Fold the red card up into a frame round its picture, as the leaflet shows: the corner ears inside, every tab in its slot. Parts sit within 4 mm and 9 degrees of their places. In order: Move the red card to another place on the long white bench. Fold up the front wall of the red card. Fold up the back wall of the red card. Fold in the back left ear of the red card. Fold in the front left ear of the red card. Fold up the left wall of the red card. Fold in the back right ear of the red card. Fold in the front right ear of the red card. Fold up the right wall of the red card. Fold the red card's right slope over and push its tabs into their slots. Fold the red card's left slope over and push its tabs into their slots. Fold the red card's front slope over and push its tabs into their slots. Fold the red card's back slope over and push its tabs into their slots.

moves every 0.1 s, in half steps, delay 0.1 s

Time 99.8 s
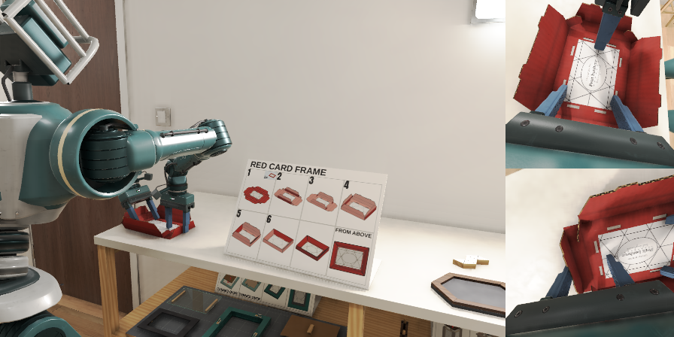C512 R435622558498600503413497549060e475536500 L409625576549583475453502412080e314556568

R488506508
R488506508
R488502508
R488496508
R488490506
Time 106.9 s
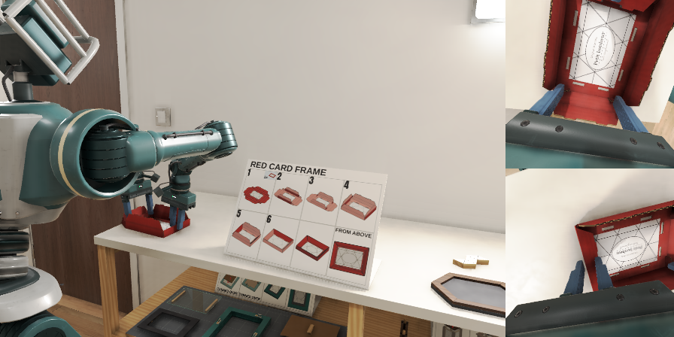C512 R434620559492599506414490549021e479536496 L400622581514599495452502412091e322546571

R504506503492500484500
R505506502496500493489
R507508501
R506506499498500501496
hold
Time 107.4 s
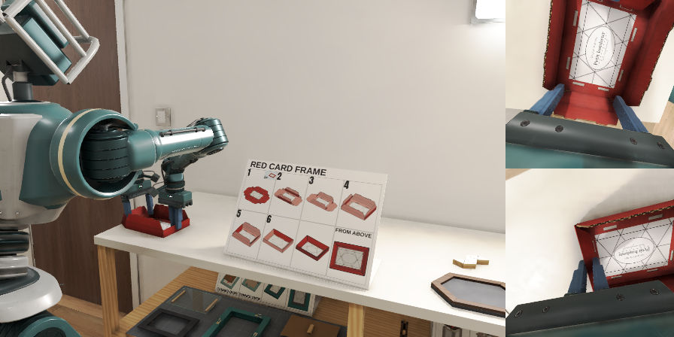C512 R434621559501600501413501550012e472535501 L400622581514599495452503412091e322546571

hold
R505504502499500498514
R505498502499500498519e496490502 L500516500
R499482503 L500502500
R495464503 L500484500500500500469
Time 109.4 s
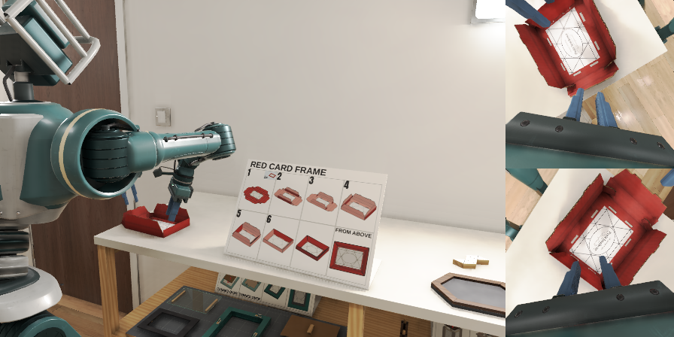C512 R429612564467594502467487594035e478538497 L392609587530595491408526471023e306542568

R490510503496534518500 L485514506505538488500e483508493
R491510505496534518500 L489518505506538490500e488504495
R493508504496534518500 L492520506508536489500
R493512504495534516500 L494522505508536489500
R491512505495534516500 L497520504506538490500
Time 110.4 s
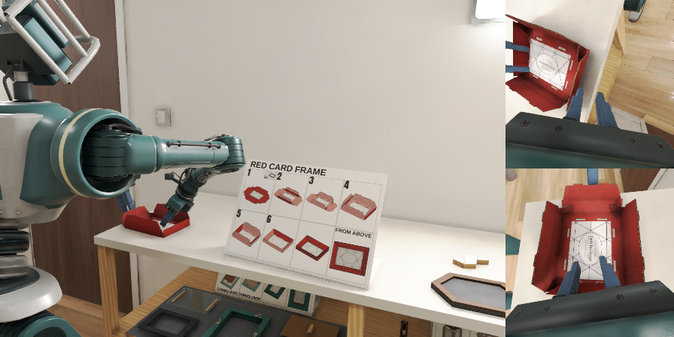C512 R426618567446581522532495595035e484545490 L391618588538590478418544537023e302548566

R499508503495532516500 L499504498
R496512502498520510500
R495518503500508504500 L498500501500500500500
R496526502
R501530502
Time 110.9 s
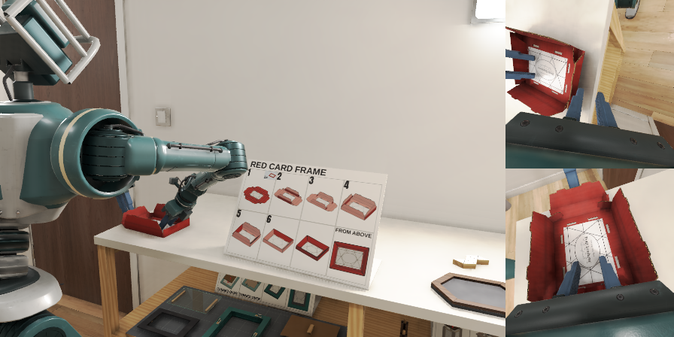C512 R425621568444577531549501587036e486548488 L390619587538590477422544543023e302549566

R502532499
hold
L502504504
hold
L505502502
L522502495
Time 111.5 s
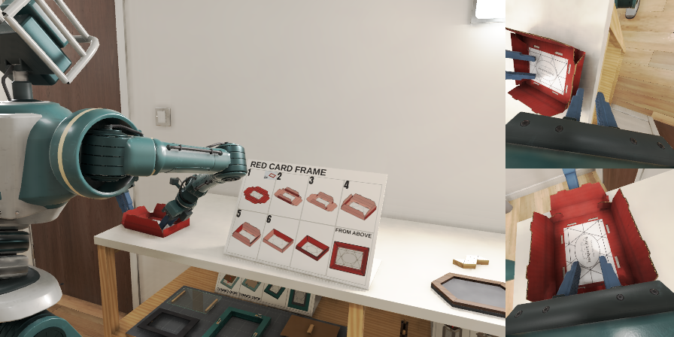C512 R425621568442576531549501587036e486549487 L390618587538590477422544544023e302549566

L540504486
L541506483
L531508486
L519512493
L513516495
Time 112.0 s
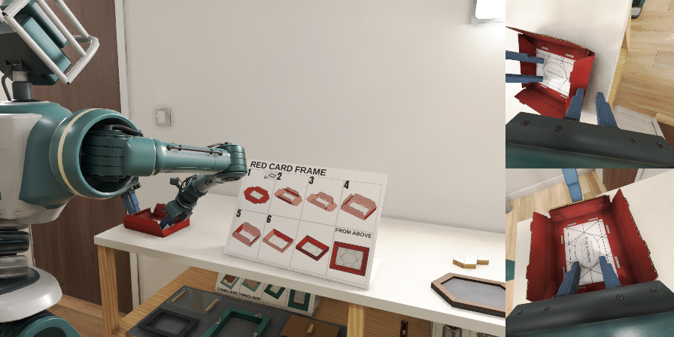C512 R425621568442576531549501587036e486549487 L398619584538590478422544543023e307550568

L513516495504500507500
L517516494507500514503
L517516494510500524497
L515516494513500529500e555482515
L511516495517500534500e564478515
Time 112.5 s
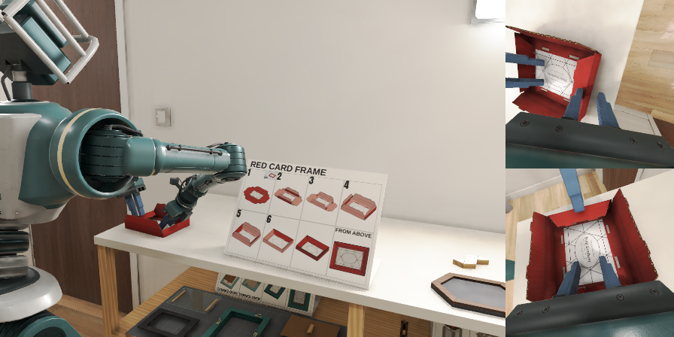C512 R425621568442576531549501587036e486549487 L402620582531593482418536545026e313550569

L507514496518500536496
R502532499497500495500 L506508499516500532500
L504508500514500527496
L501508502508500516500
L497510504503500505494
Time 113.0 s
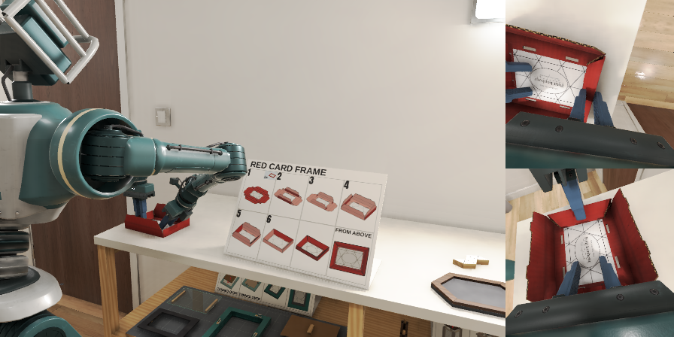C512 R425621568443576531549501587036e486549487 L403622580504600496413505548015e328545572

L496510505
L496512505
hold
hold
L501504502494500492511
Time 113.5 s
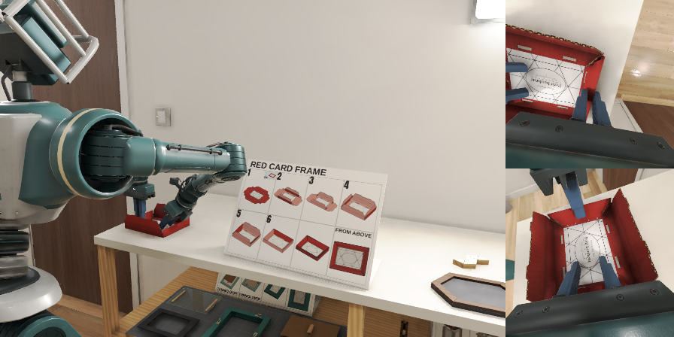C512 R425621568443576531549501587036e486549488 L402622581502600498413503548010e328545572

L503496501490500485514
L503492501487500480500
L502492504489500479500
L500496504490500480500
L498494505488500481500
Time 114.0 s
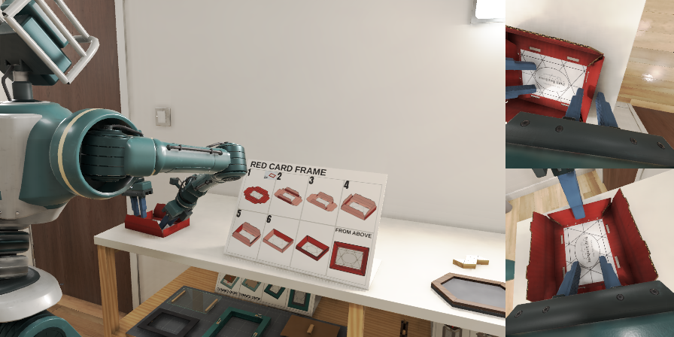C512 R425621568443576531549501587036e486549487 L403621581514599491414517548024e322546571

L490492507485500474500
L480490515483500471500
L470496520487500475503
L467500524491500482500
L467506524494500492497
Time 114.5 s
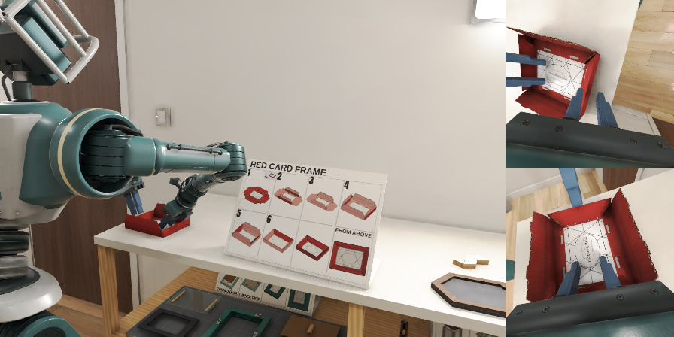C512 R425621568443576531549501587036e486549487 L399618583535591480420540544026e309549568

L472508521
L483508511
L494506505500500500500
hold
L502502504
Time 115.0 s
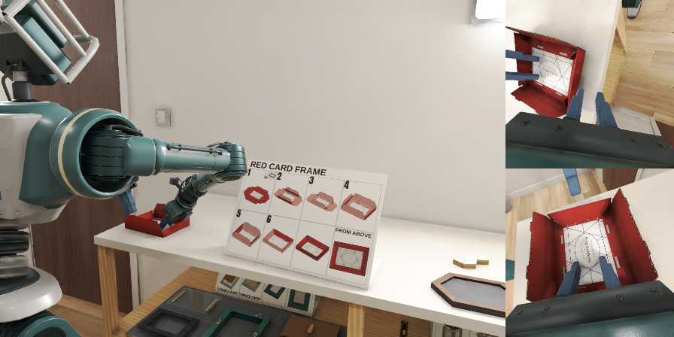C512 R425621568443576531549501587036e486549487 L393618586538590477422545543023e304550567

L502502504
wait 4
L500504504
hold
hold
hold
R502510499498500496540 L504500500507500514517
R500492500498500496540 L509496495514500527500
R499490498498500496540 L523490488517500534500
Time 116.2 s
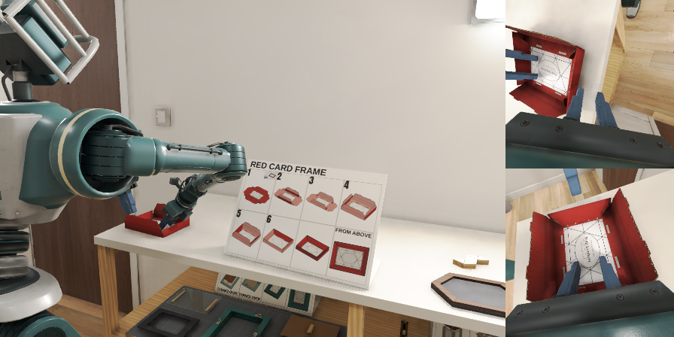C512 R425621568443576531549501587040e486549487 L393619586535591479420541544023e305549567

R500490500501500497540 L531490482518500536500e572468522
R500498500500500500535 L531496482519500533500
R501502502500500500500 L523504488517500529500
R497502504 L512514494511500521500
R496504506 L504520500506500512500
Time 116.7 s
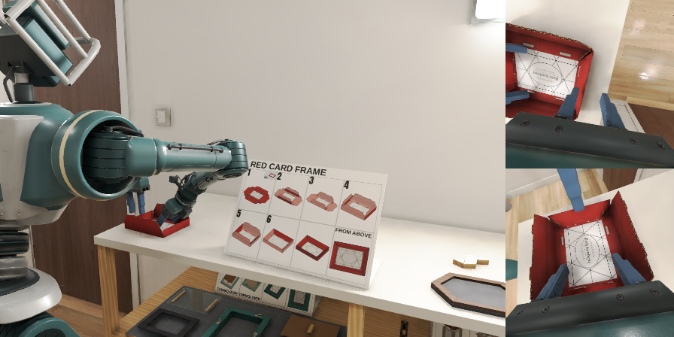C512 R425620568444577530549502587085e487547488 L399618583507600495413509548040e322543572

R496510506 L497518504503500505500
R496516505 L495510503
R496524502
R500530500 L498502501
R500532500 L496504505
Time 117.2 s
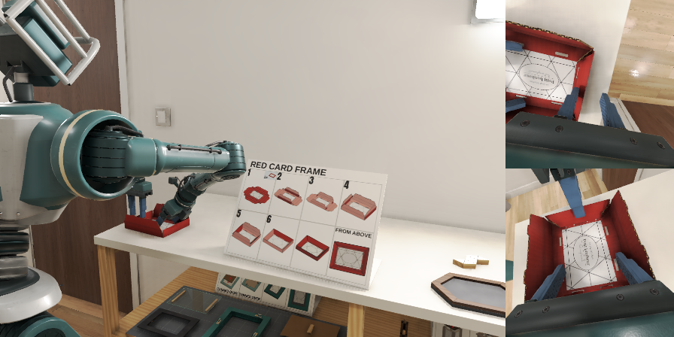C512 R424621569444577531549501587093e485549489 L399621583502600498412502548040e325544572

L492506506
L490504507
L490504507
L488504508
L488504508
